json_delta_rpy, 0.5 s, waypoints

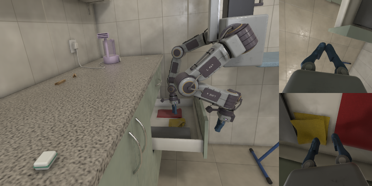R 308 -271 504, -7 20 -98, 32 -92 -21, 32. L 86 154 617, 30 0 -95, 0 -100 0, 0. Base. Camera 272 999 1115, 21 -92 -33, -98 -20 -9

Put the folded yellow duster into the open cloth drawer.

{"right": {"position": {"x": -23.2, "y": 23.8, "z": 116.1}, "rotation": {"roll": -9.4, "pitch": -2.6, "yaw": -9.7}, "grip": 1.00}, "left": {"position": {"x": 6.9, "y": -77.1, "z": -0.4}, "rotation": {"roll": 0.0, "pitch": -1.7, "yaw": 0.1}}, "base": {"forward": 0.0, "left": -0.1, "turn_left": 0.0}}
